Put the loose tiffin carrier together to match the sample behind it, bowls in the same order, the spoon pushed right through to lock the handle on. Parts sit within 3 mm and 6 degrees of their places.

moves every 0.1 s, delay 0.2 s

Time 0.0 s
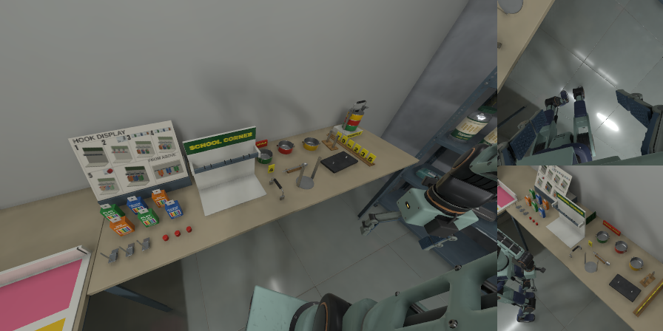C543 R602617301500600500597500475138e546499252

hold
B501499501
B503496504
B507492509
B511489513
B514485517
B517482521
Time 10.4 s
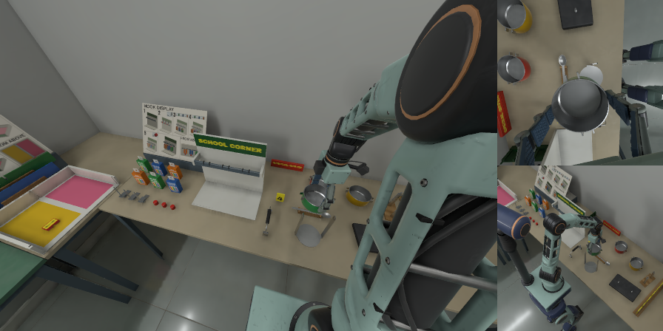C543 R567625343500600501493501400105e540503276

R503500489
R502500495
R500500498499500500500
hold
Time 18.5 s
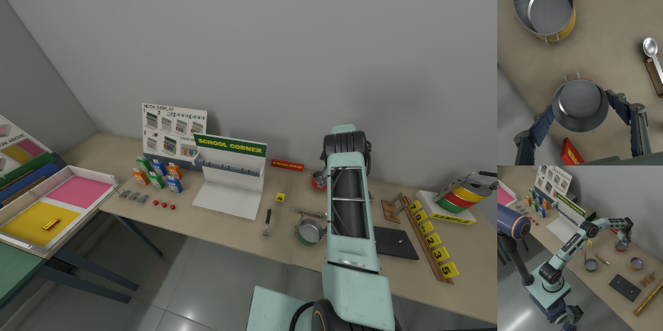C543 R601660401501600500453501412105e558558331

R487458468499494501500
R485460466499493500500
R483463464499493500500
R482467464498494500500
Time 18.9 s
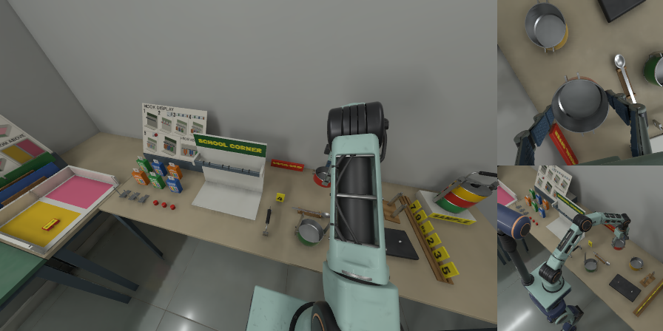C543 R596642388500600501461501408105e551536321

R481471461498494500500
R479475458499493500500
R479480455499493501500
R479485454498493501500
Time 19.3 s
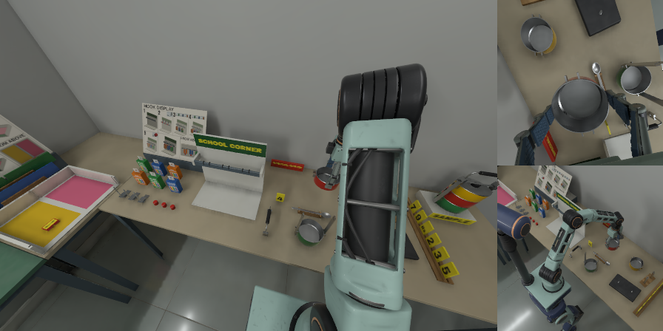C543 R588630372501600501471501404105e545519305

R478491453498494500500
R478495452499494500500
R478498454499494500500
R479501458499494501500
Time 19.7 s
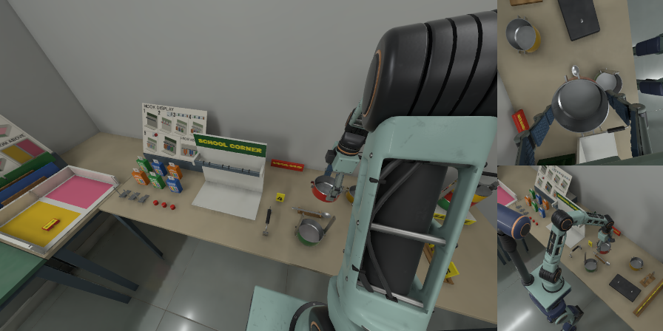C543 R578625352501600501480501402105e541508287

R482502465499495501500
R485502472499496500500
R490501482499497500500
R494501489
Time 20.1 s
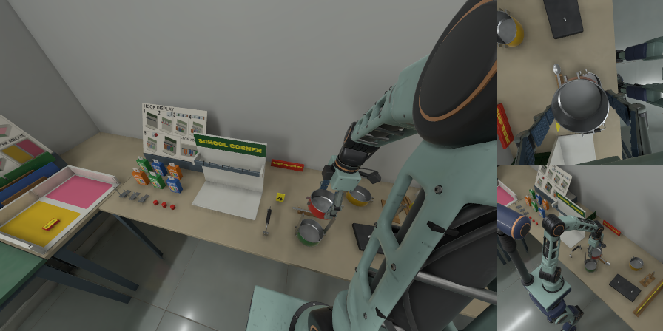C543 R570626336500600501487501401105e541502272

R497500495
hold
hold
hold
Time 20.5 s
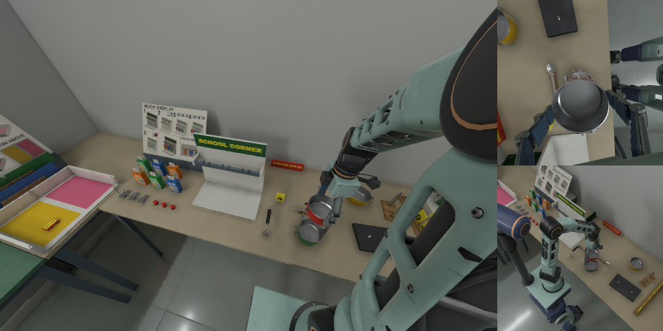C543 R568626333500600500489500401105e541502269

R500506500
R500514499499499499500
R501524499
R501533500500500500500
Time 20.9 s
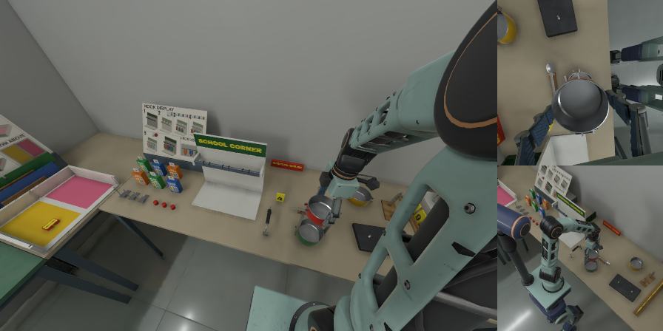C543 R568628333500600500489500401105e541502270

R500538500
R499537500
R500536499
R501535498
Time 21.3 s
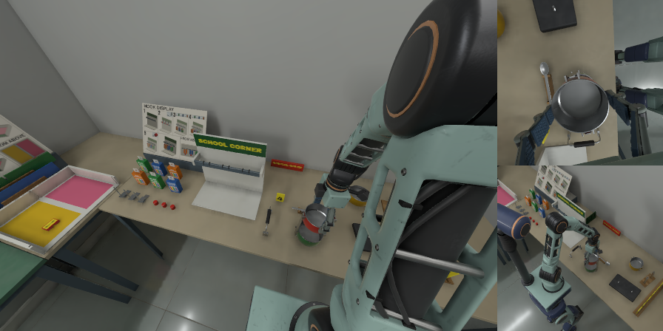C543 R568643333500600499489499401105e540505281

R501529498
R500521499
R499514499
R499509499
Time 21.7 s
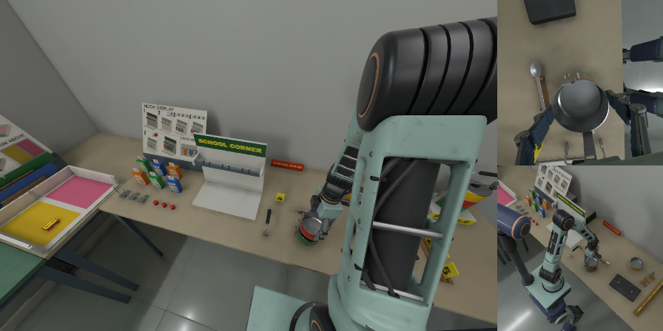C543 R569656332501600499489499401105e542511293

R499504500
hold
hold
R501500500500500500527
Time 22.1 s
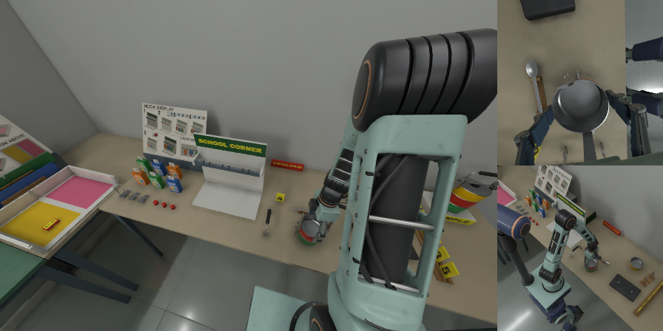C543 R568660332501600499489499401105e543513297

hold
hold
hold
hold
hold
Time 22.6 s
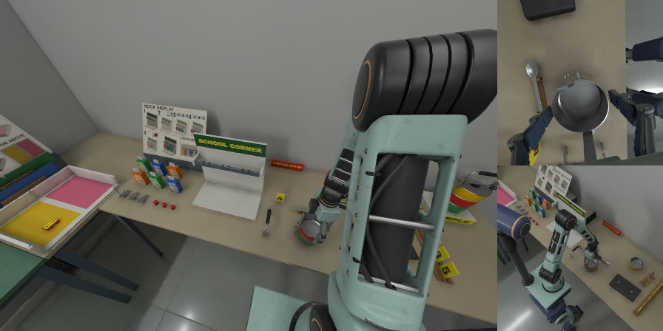C543 R569660332501600499489499401129e543513297

R500498500
R500493500
R500485500
R504471502500502500500
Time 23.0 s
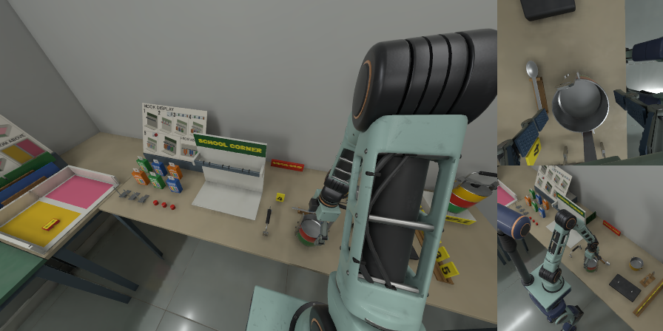C543 R569660332501600499489499401132e543513297

R510461506500504500500
R521462513500506500500
R532467520499507500500
R540475525499508500500
